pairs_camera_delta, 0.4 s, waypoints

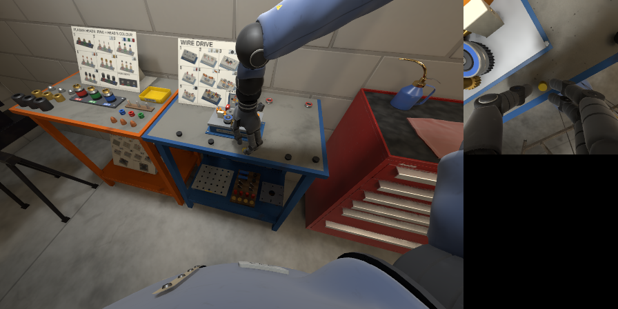R 51 -40 676, 0 63 78, 64 60 -49, 30, tips 0 -27 176, 15 26 178, -15 26 178. Base. Camera 536, 0 -63 -77

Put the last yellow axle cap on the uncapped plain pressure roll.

position x=+0 y=+9 z=+11 rotation rx=+0.1 ry=+0.0 rz=+0.1 grip=+1 thumb thumb_x=+0 thumb_y=+0 thumb_z=+0 index index_x=+0 index_y=+0 index_z=+0 middle middle_x=+0 middle_y=+0 middle_z=+0 | base forward=+0 left=+0 turn_left=+0.0
